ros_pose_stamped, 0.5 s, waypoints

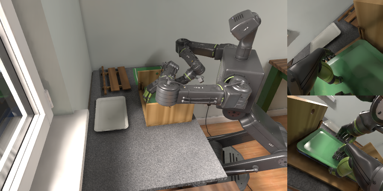R 335 46 46, 14 14 -98, 88 43 19, 31, tips 16 19 125, 21 65 124, 4 66 124, -12 65 121, -28 67 109. L 446 88 48, -6 -3 -100, -89 -44 7, 71, tips 15 -4 124, 21 -90 125, 4 -89 126, -13 -91 121, -27 -90 109. Base. Camera 228 1019 763, 23 -77 -59, -96 -28 -1
right_pose: {position: {x: 0.3346, y: 0.0464, z: 0.0463}, orientation: {x: 0.524, y: 0.846, z: 0.097, w: 0.025}}
right_gripper: {position: 0.0315}
right_thumb: {thumb_x: 0.0157, thumb_y: 0.0189, thumb_z: 0.1245}
right_index: {index_x: 0.0207, index_y: 0.0651, index_z: 0.1242}
right_middle: {middle_x: 0.0040, middle_y: 0.0658, middle_z: 0.1236}
right_ring: {ring_x: -0.0124, ring_y: 0.0650, ring_z: 0.1214}
right_little: {little_x: -0.0277, little_y: 0.0669, little_z: 0.1092}
left_pose: {position: {x: 0.4459, y: 0.0880, z: 0.0475}, orientation: {x: 0.849, y: -0.527, z: -0.019, w: 0.029}}
left_gripper: {position: 0.0706}
left_thumb: {thumb_x: 0.0147, thumb_y: -0.0038, thumb_z: 0.1244}
left_index: {index_x: 0.0209, index_y: -0.0895, index_z: 0.1253}
left_middle: {middle_x: 0.0044, middle_y: -0.0894, middle_z: 0.1255}
left_ring: {ring_x: -0.0130, ring_y: -0.0909, ring_z: 0.1215}
left_little: {little_x: -0.0275, little_y: -0.0898, little_z: 0.1087}
base: {forward: 0.0000, left: 0.0000, turn_left: 0.000}

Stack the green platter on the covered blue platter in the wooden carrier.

right_pose: {position: {x: 0.3242, y: 0.0400, z: 0.0485}, orientation: {x: 0.526, y: 0.846, z: 0.082, w: 0.017}}
right_gripper: {position: 0.0304}
right_thumb: {thumb_x: 0.0148, thumb_y: 0.0237, thumb_z: 0.1236}
right_index: {index_x: 0.0207, index_y: 0.0705, index_z: 0.1251}
right_middle: {middle_x: 0.0040, middle_y: 0.0688, middle_z: 0.1247}
right_ring: {ring_x: -0.0124, ring_y: 0.0649, ring_z: 0.1214}
right_little: {little_x: -0.0276, little_y: 0.0668, little_z: 0.1092}
left_pose: {position: {x: 0.4573, y: 0.0924, z: 0.0484}, orientation: {x: 0.849, y: -0.528, z: -0.019, w: 0.029}}
left_gripper: {position: 0.0660}
left_thumb: {thumb_x: 0.0153, thumb_y: -0.0045, thumb_z: 0.1245}
left_index: {index_x: 0.0201, index_y: -0.0802, index_z: 0.1256}
left_middle: {middle_x: 0.0043, middle_y: -0.0890, middle_z: 0.1253}
left_ring: {ring_x: -0.0120, ring_y: -0.0889, ring_z: 0.1215}
left_little: {little_x: -0.0275, little_y: -0.0900, little_z: 0.1086}
base: {forward: -0.0002, left: 0.0000, turn_left: 0.000}
